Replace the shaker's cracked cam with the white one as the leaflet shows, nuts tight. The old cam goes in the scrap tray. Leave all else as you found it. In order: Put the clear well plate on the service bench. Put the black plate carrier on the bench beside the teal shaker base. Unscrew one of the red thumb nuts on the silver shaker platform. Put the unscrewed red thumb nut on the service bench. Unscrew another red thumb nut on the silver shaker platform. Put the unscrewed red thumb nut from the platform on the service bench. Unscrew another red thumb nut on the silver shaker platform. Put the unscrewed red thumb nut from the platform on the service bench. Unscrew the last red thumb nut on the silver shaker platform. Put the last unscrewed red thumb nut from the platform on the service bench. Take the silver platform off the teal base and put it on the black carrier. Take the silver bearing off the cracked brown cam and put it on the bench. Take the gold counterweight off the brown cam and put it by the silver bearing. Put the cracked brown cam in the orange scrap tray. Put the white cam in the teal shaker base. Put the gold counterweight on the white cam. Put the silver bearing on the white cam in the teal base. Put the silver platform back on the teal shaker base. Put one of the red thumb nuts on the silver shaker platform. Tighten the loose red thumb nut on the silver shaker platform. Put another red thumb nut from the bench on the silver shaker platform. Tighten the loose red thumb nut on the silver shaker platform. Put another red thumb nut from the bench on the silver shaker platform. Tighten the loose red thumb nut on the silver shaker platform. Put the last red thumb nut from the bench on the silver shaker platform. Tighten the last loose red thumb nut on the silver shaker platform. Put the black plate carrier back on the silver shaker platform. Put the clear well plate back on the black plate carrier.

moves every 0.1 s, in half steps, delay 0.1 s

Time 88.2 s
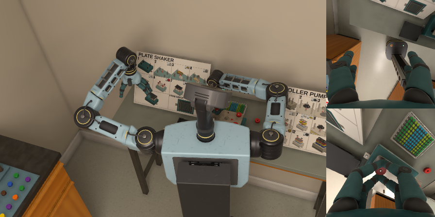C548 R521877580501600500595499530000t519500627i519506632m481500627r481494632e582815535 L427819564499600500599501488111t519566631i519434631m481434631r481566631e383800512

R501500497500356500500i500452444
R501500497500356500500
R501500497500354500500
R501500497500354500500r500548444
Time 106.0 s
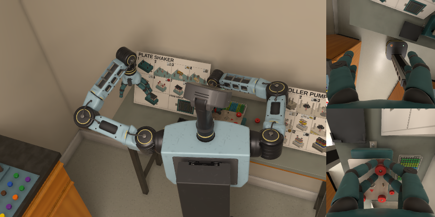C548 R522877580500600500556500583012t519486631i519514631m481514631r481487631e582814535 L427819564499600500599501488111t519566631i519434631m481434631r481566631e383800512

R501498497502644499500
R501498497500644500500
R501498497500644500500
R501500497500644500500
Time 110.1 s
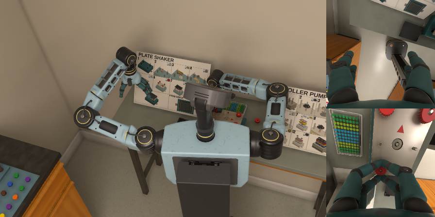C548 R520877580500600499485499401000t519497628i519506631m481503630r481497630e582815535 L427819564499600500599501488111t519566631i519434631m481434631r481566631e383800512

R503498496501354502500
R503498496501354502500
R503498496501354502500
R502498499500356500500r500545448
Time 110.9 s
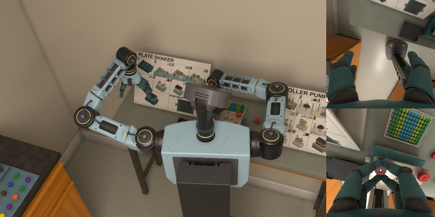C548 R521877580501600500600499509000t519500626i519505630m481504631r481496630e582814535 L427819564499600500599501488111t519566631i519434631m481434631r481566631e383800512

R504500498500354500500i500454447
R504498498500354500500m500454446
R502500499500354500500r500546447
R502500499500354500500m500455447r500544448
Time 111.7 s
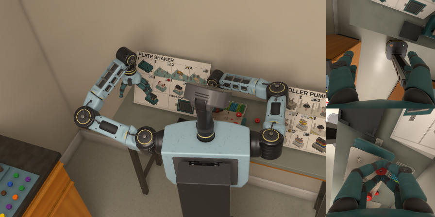C548 R521877581500600501487499599000t519500626i519506632m481503631r481497630e582814535 L427819564499600500599501488111t519566631i519434631m481434631r481566631e383800512

R501500497500402500500
R501500497500448500500i500452445
hold
Rm500454446
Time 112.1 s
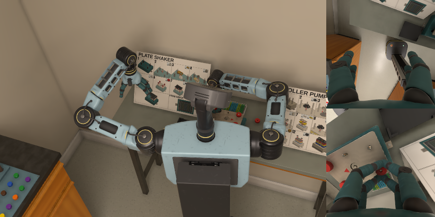C548 R521877581500600501431500573000t519500626i519507632m481504631r481497630e582814535 L427819564499600500599501488111t519566631i519434631m481434631r481566631e383800512

hold
hold
Rt500525481i500455452m500456453r500542456
Rt500507495i500473479m500475480r500522482
Rt500482504i500506497m500508498r500489499
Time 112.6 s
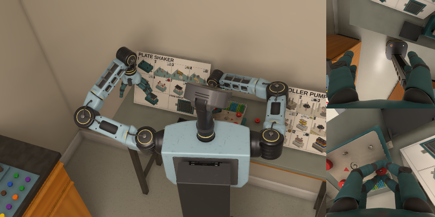C548 R521877581500600501430500572000t519500626i519507632m481505631r481497630e582814535 L427819564499600500599501488111t519566631i519434631m481434631r481566631e383800512

Rt499473505i500520499m500521500r500476501
Rm500521501
Rt500485501
Rt500495500
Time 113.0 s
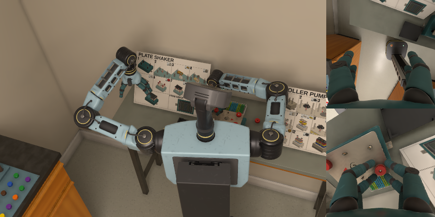C548 R521877581500600501430500572031t518475631i519523631m481522631r481477631e582814535 L427819564499600500599501488111t519566631i519434631m481434631r481566631e383800512

hold
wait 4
R504498498
hold
R508498503500506500500
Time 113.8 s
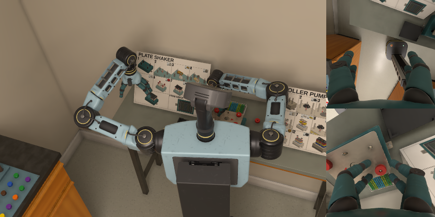C548 R521877581500600501430500572039t519472631i519527631m481527631r481473631e582814535 L427819564499600500599501488111t519566631i519434631m481434631r481566631e383800512

R515498508500516500500
R521498512500522500500
R521500512500524500500
R517500507500518500500
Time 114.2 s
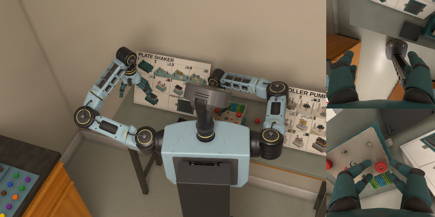C548 R523877582500600500435500576039t519472631i519527631m481527631r481473631e583814535 L427819564499600500599501488111t519566631i519434631m481434631r481566631e383800512

hold
hold
hold
Rt500506500i500494500m500494500r500506500
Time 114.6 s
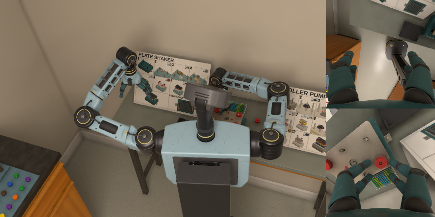C548 R525877584500600500442500581039t519472631i519527631m481527631r481473631e583814535 L427819564499600500599501488111t519566631i519434631m481434631r481566631e383800512

Rt500512500i500488500m500488500r500512500
Rt500507500i500494500m500494500r500506500
Rt500504499i500493498m500493498r500506498
Rt500503498i500493498m500494498r500506498
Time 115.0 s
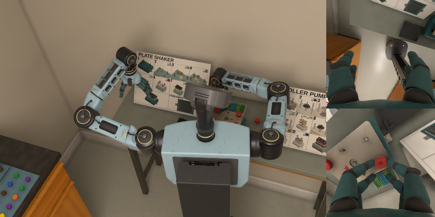C548 R525877584500600500442500581024t519481631i519520631m481519631r481481631e583814535 L427819564499600500599501488111t519566631i519434631m481434631r481566631e383800512

Rt500505498i500492498m500493498r500507498
Rt500505499r500505499
hold
hold
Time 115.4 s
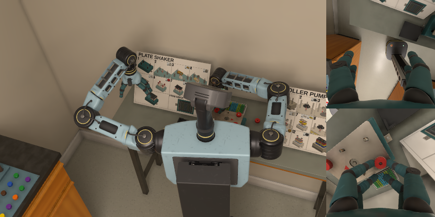C548 R525877584501600500442500581022t519481631i519519631m481513629r481487629e583814535 L427819564499600500599501488111t519566631i519434631m481434631r481566631e383800512

hold
R502496499
R502492499
R501482497
R503474496
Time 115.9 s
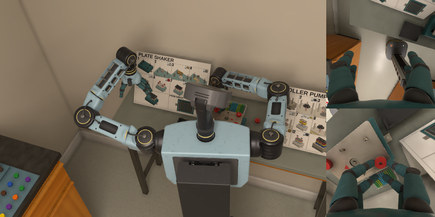C548 R525876584500600500442500581022t519481631i519519631m481512629r481488629e583813535 L427819564499600500599501488111t519566631i519434631m481434631r481566631e383800512

R503474496
R503478496
hold
hold
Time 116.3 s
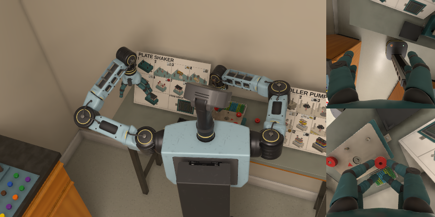C548 R525873584500600500442500581022t519481631i519519631m481512629r481488629e584812535 L427819564499600500599501488111t519566631i519434631m481434631r481566631e383800512

hold
R502498499
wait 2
R506492495501506502500
R514486489501514502500
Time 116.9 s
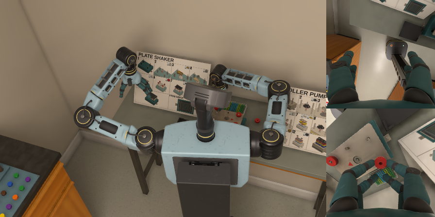C548 R525872584500600500442500582022t519481631i519519631m481512629r481488629e584811535 L427819564499600500599501488111t519566631i519434631m481434631r481566631e383800512

R533480475500532500500e536484487
R550482460500552500500e556484477
R568490447500574500500e575486466
R579500437500586500500
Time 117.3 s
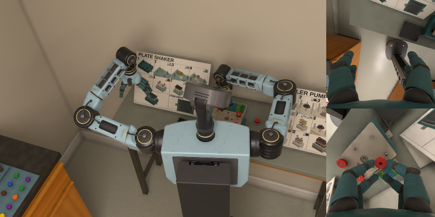C548 R532869579500600501465499594022t519481631i519519631m481512629r481488629e593809531 L427819564499600500599501488111t519566631i519434631m481434631r481566631e383799512

R586506434498594501500
R586508434498596501500
R588508433498598501500
R588506433497598499500
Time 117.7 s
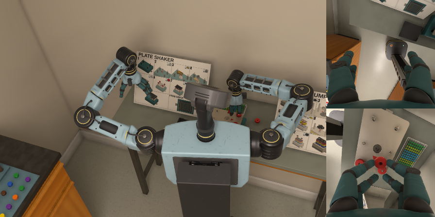C548 R546870568500600501520499598022t519481631i519519631m481512629r481488629e607809522 L427819564499600500599501488111t519566631i519434631m481434631r481566631e383800512

R588506433497596499500
R584508435497594499500
R577520438497588499500
R568536447497578499500
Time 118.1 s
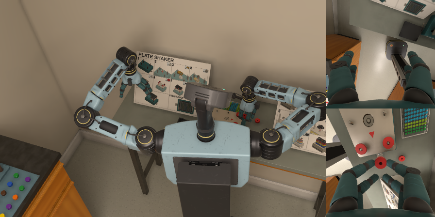C548 R560872557500600501568499573022t519481631i519519631m481512629r481488629e619810509 L427819564499600500599501488111t519566631i519434631m481434631r481566631e383800512

R548564461497556499500
R529590477498534501500e509522482
R514606489500516500500e496528502
R506606495
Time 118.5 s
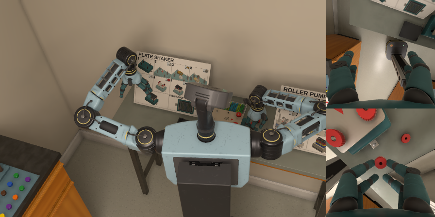C548 R567883552500600499584500554022t519481631i519519631m481512629r481488629e622812503 L427819564499600500599501488111t519566631i519434631m481434631r481566631e383800512

R502588495
R500566496
R498540496
R499522498
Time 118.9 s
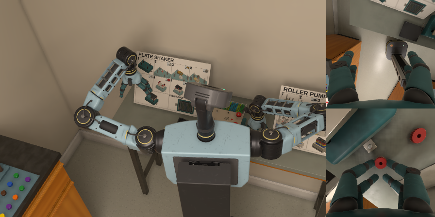C548 R567897551501600499585500552022t519481631i519519631m481512629r481488629e621817505 L427819564499600500599501488111t519566631i519434631m481434631r481566631e383800512

hold
hold
R501500497
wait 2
Rt500502500i500496499
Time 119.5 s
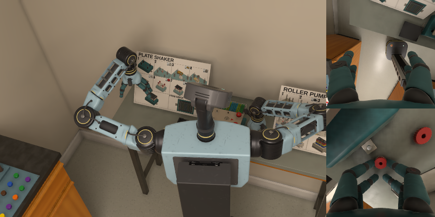C548 R567899551500600500585500552022t519481631i519519631m481512629r481488629e620819505 L427819564499600500599501488111t519566631i519434631m481434631r481566631e383800512

Rt500501500i500501500
Rt500498500i500502500m500502500r500498500
Rt500496500i500504500m500505500r500495500
Rt500491500i500508500m500511501r500489501
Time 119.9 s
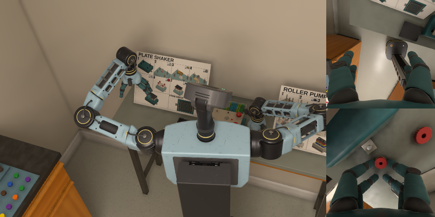C548 R567899551500600500585500552025t519480631i519521631m481513629r481487629e620819505 L427819564499600500599501488111t519566631i519434631m481434631r481566631e383800512

Rt500494500i500506500m500512502r500489502
Rr500491502
Rm500506501r500494501
hold
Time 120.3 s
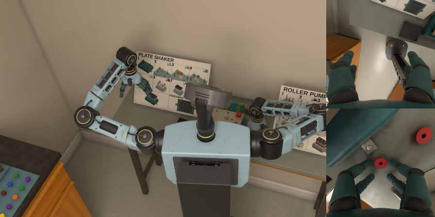C548 R567899551500600500585500552038t519473631i519527631m481523631r481477630e620819505 L427819564499600500599501488111t519566631i519434631m481434631r481566631e383800512

Rm500502500
hold
Rm500501500r500499500
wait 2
R502484499
R500464500
R500430500
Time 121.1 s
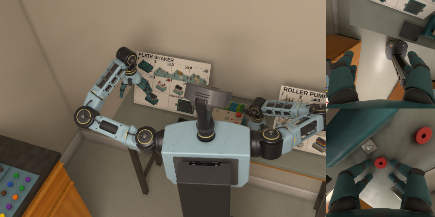C548 R567899551500600500585500552038t519473631i519527631m481527631r481473631e620818505 L427819564499600500599501488111t519566631i519434631m481434631r481566631e383800512

R499404498500502500500
R497392499500512500500
R495396498500528500500
R487422500497558499500
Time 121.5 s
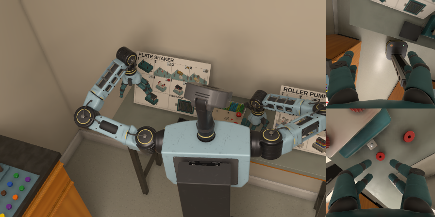C548 R567885551500600501586499551038t519473631i519527631m481527631r481473631e622814503 L427819564499600500599501488111t519566631i519434631m481434631r481566631e383800512

R480450501497588499500
R472474502498614501500e485492525
R469488504500628500500e483494528
R469492504500634500500
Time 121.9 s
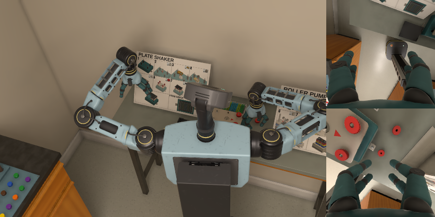C548 R564875552500600500600500509038t519473631i519527631m481527631r481473631e622811504 L427819564499600500599501488111t519566631i519434631m481434631r481566631e383800512

R469494504500638500500
R468494502500638500500
R468496502500638500500
R468496502500636500500e480502527
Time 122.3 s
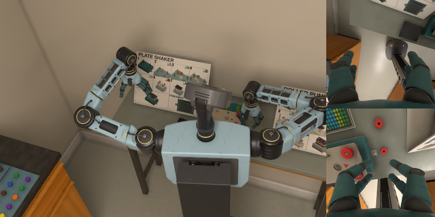C548 R558873552500600499576499435038t519473631i519527631m481527631r481473631e619811508 L427819564499600500599501488111t519566631i519434631m481434631r481566631e383799512

R470496503500636500500
R470494503500636500500
R471494505500638500500
R470494503500638500500
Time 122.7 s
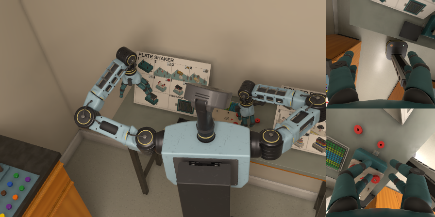C548 R552873553500600499506499400038t519473631i519527631m481527631r481473631e616812513 L427819564499600500599501488111t519566631i519434631m481434631r481566631e383800513

R470494503500638500500
R470494501500636500500e481504520
R468496502500636500500e479502521
R470496501502632499500e479500521
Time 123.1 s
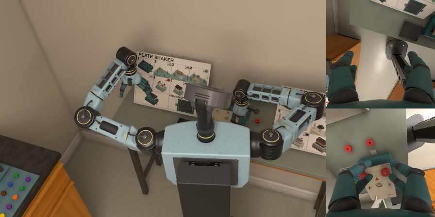C548 R546872555500600499432499427038t519473631i519527631m481527631r481473631e613813516 L427819564499600500599501488111t519566631i519434631m481434631r481566631e383800512

R472496502502622499500e479502521
R479496502503598501500
R485496501501570502500
R493496499501540502500
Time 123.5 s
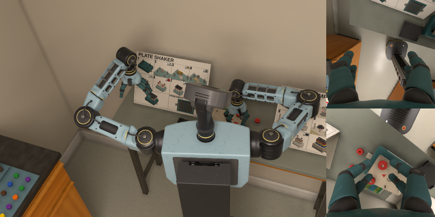C548 R541871556500600500401500490038t519473631i519527631m481527631r481473631e609813520 L427819564499600500599501488111t519566631i519434631m481434631r481566631e383800512

hold
hold
hold
hold
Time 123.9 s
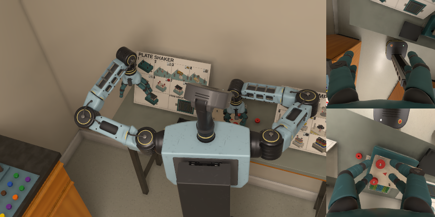C548 R540871556500600501400500507038t519473631i519527631m481527631r481473631e609813520 L427819564499600500599501488111t519566631i519434631m481434631r481566631e383800512

R501508497t500505500i500495500m500495500r500504500
R501516497
R503526496t500505500i500495500r500504500
R504532498t500504500i500495500m500496500r500504500
R501530497m500496500r500504500
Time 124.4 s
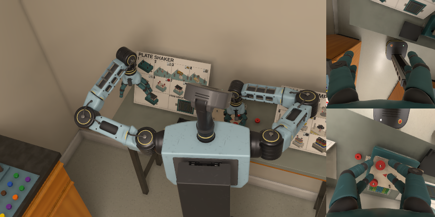C548 R540873556500600501400500507029t519478631i519523631m481523631r481476631e609814520 L427819564499600500599501488111t519566631i519434631m481434631r481566631e383800512

R501524497t500503499i500496499m500496499r500504499
R501512497500500500500t500505499i500493498m500494499r500506499
Rt500501500i500498500m500499500r500501500
Rt500503499i500494499m500495499r500505499
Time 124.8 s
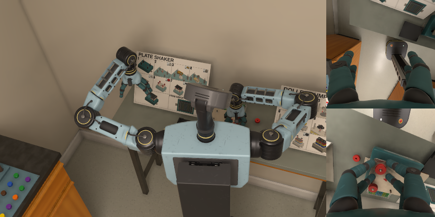C548 R540878556500600500400500507020t519482630i519518630m481518630r481481630e608816520 L427819564499600500599501488111t519566631i519434631m481434631r481566631e383800512

Rt500498501i500503501m500502501r500499501
hold
hold
Rt500505500i500496500m500496500r500504500
Ri500496500
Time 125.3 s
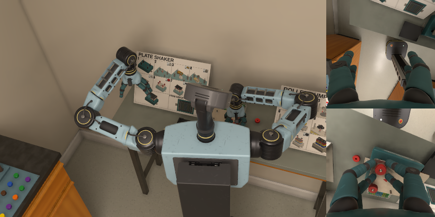C548 R540878556500600500400500507021t519482631i519518631m481518631r481482631e608816520 L427819564499600500599501488111t519566631i519434631m481434631r481566631e383800513

Rt500505500i500495500m500495500
Rt500505500i500496500m500496500r500504500
Rt500505500i500496500m500496500r500504500
Rt500505500i500496500m500496500
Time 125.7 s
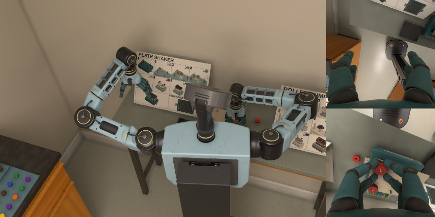C548 R540878556500600500400500507010t519488631i519514631m481513631r481486631e608816520 L427819564499600500599501488111t519566631i519434631m481434631r481566631e383800512

Rt500505500i500496500m500496500r500504500
Rt500505500i500496500m500496500r500504500
Ri500496500m500496500r500504500
Ri500495500m500496500r500504500
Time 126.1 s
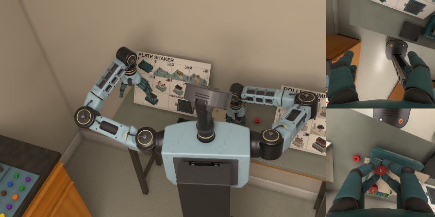C548 R541878556500600500400500507000t519493631i519509631m481509631r481491631e608816520 L427819564499600500599501488111t519566631i519434631m481434631r481566631e383800512

Rm500496500r500504500
Rt500516491i500478487m500478487r500521488
Rt500530479i500460467m500460467r500539468
Rt500532475i500457460m500458460r500542461
Rt500528480i500461467m500462467r500537468
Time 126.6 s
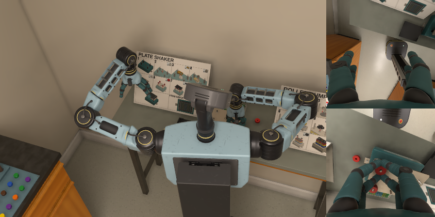C548 R540878556500600500400500507000t519497630i519506631m481505630r481495630e608816520 L427819564499600500599501488111t519566631i519434631m481434631r481566631e383800513

Rm500462468r500537469
Rt499527481
R501498497500494500500
R501498497500482500500
R501498497500460500500
R501498497500436500500
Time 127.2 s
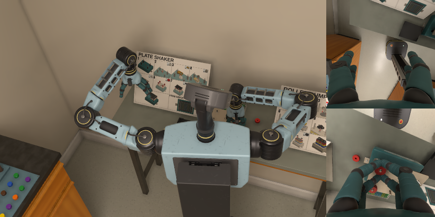C548 R540878556500600500400500504000t519497630i519506631m481505630r481495630e608816520 L427819564499600500599501488111t519566631i519434631m481434631r481566631e383800513

R501498497500406500500m500464469r500535470
R501498497500380500500t500528479i500460464m500462465r500537467e499486503
R501500497500366500500t500531476i500457458m500459459r500540461
R504500498500360500500t499534472i500454451m500457453r500542455
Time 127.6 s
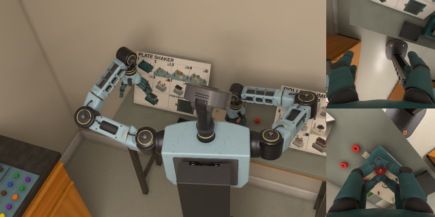C548 R540878556500600500410500457000t519497630i519506631m481503630r481497629e608816521 L427819564499600500599501488111t519566631i519434631m481434631r481566631e383800512

R504498498500358500500t499535470i500454448m500456449r500543452
R502498499500358500500
R501498497500358500500
R501498497501358502500m500455448e500492500
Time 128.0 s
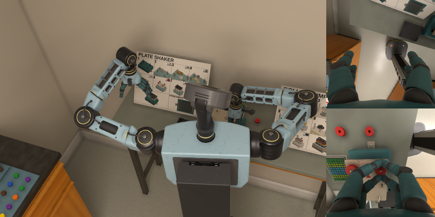C548 R540878555500600499481499402000t519497630i519506631m481504630r481497629e608814521 L427819564499600500599501488111t519566631i519434631m481434631r481566631e383800512

R501498497501358502500
R501498497501358502500
R501498497502360499500m500456449
R503498496502360499500m500455447r500540455e497486504
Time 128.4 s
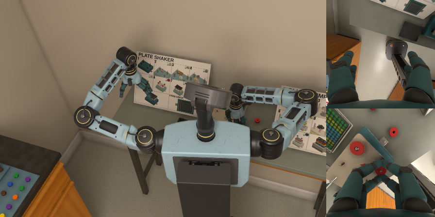C548 R541878555500600499551499414000t519497630i519506631m481504631r481500627e608813521 L427819564499600500599501488111t519566631i519434631m481434631r481566631e383799512

R503500496500358500500
R503500496500358500500
R504500498500358500500
R504500498500358500500m500454446
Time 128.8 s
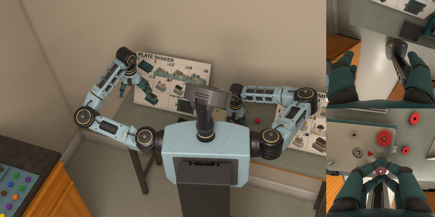C548 R541878555501600499598499479000t519497630i519506631m481505631r481500627e608811521 L427819564499600500599501488111t519566631i519434631m481434631r481566631e383800512

R502500499500358500500
R501500497500358500500
R502500499500358500500e499490503
R502498499498358501500
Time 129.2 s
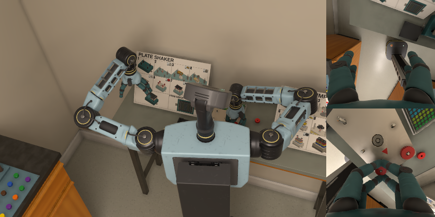C548 R542878555501600500575499567000t519497630i519506631m481506632r481500627e608810521 L427819564499600500599501488111t519566631i519434631m481434631r481566631e383800512

R502498499498358501500m500453445
R502498499498360501500
R502500499500358500500
R502500499500358500500e499490503
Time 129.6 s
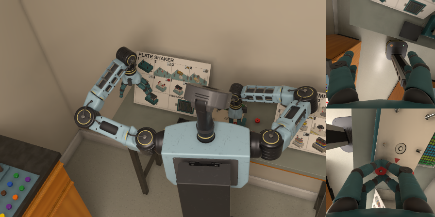C548 R542878556501600500511500599000t519497630i519506631m481507632r481500627e608810521 L427819564499600500599501488111t519566631i519434631m481434631r481566631e383800513

R502500499500358500500
R502498499500366500500
R501500497500406500500
R501500497500450500500
